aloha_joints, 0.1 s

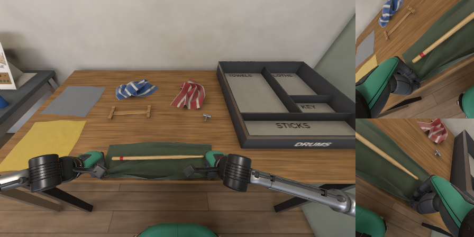R joints 31 53 -67 137 16 -85 75, 318 -114 20, -14 0 -99, 99 0 -14, 0, tips 15 39 125, 21 51 126, 4 51 125, -13 52 122, -28 54 110. L joints 16 90 -51 138 27 -52 72, 318 273 19, -14 0 -99, -99 0 14, 0, tips 14 -39 125, 21 -51 126, 4 -51 125, -13 -52 122, -28 -54 110. Torso joints 282. Base. Head 0 43. Camera 120 0 535, 67 0 -74, 0 -100 0
[0.275, 1.563, -0.893, 2.409, 0.466, -0.903, 1.260, 0.00, 0.014, -0.039, 0.125, 0.021, -0.051, 0.126, 0.004, -0.051, 0.125, -0.013, -0.052, 0.122, -0.028, -0.054, 0.110, 0.545, 0.933, -1.169, 2.386, 0.275, -1.482, 1.304, 0.00, 0.015, 0.039, 0.125, 0.021, 0.051, 0.126, 0.004, 0.051, 0.125, -0.013, 0.052, 0.122, -0.028, 0.054, 0.110, 0.282, 0.000, 0.000, 0.000, -0.001, 0.749]

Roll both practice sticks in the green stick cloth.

[0.276, 1.564, -0.893, 2.410, 0.467, -0.903, 1.260, 0.23, 0.015, -0.027, 0.124, 0.021, -0.067, 0.126, 0.004, -0.066, 0.126, -0.013, -0.063, 0.122, -0.028, -0.067, 0.109, 0.546, 0.933, -1.168, 2.387, 0.277, -1.484, 1.304, 0.21, 0.015, 0.027, 0.124, 0.021, 0.065, 0.125, 0.004, 0.064, 0.125, -0.013, 0.066, 0.122, -0.028, 0.066, 0.109, 0.282, 0.000, 0.000, 0.000, -0.001, 0.749]
